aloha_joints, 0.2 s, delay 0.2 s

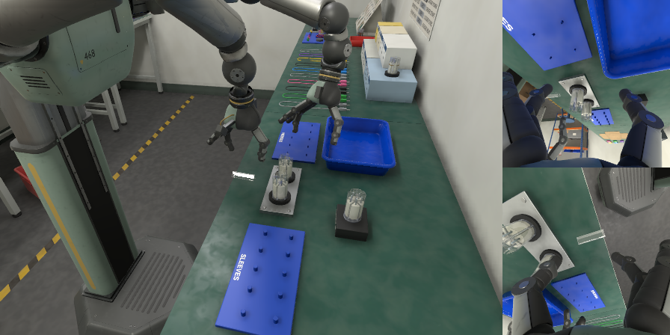R joints 111 4 -122 104 -50 12 26, 458 40 102, 0 10 -100, -95 30 3, 78, tips 0 -49 145, 23 102 129, 0 47 147, -23 101 130. L joints 95 25 -111 61 -69 34 -74, 630 165 106, -15 -34 -93, 92 -39 0, 105, tips 0 62 145, 23 -102 129, 0 -61 147, -23 -102 129. Torso joints 734. Base. Camera 664 -664 568, -21 79 -58, 97 24 -3
[1.650, 0.444, -1.934, 1.059, -1.211, 0.590, -1.294, 0.83, 0.000, 0.062, 0.145, 0.023, -0.102, 0.129, 0.000, -0.061, 0.147, -0.023, -0.102, 0.129, 1.932, 0.069, -2.127, 1.809, -0.879, 0.215, 0.462, 0.62, 0.000, -0.049, 0.145, 0.023, 0.102, 0.129, 0.000, 0.047, 0.147, -0.023, 0.101, 0.130, 0.734, 0.000, 0.000, 0.000]

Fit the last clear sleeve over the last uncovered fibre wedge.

[1.645, 0.442, -1.935, 1.056, -1.206, 0.589, -1.294, 0.84, 0.000, 0.063, 0.145, 0.023, -0.102, 0.129, 0.000, -0.061, 0.147, -0.023, -0.102, 0.129, 1.899, 0.028, -2.184, 1.810, -0.807, 0.162, 0.290, 0.63, 0.000, -0.049, 0.145, 0.023, 0.102, 0.130, 0.000, 0.047, 0.147, -0.023, 0.102, 0.130, 0.737, 0.000, 0.000, 0.000]
